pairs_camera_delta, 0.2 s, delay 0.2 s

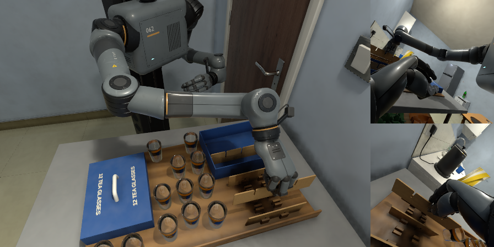R 238 162 542, 8 78 62, 23 59 -77, 0, tips 17 42 123, 24 55 124, 6 55 124, -13 40 61. L 1 -159 877, -92 37 -11, -20 -23 95, 15, tips 17 -31 123, 25 -63 124, 6 -63 124, -14 -63 121. Camera 627, -5 -73 -68

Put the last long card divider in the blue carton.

R: position x=-21 y=-64 z=+46 rotation rx=+0.0 ry=-1.5 rz=-0.9 thumb thumb_x=+6 thumb_y=+35 thumb_z=-20 index index_x=-2 index_y=-19 index_z=-9 middle middle_x=+0 middle_y=-18 middle_z=-10 ring ring_x=+0 ring_y=+0 ring_z=-3 | L: position x=+0 y=+0 z=+0 rotation rx=+0.0 ry=-0.1 rz=-0.1 grip=+1 thumb thumb_x=+0 thumb_y=+1 thumb_z=+0 index index_x=+0 index_y=+0 index_z=+0 middle middle_x=+0 middle_y=+0 middle_z=+0 ring ring_x=-1 ring_y=+0 ring_z=+0
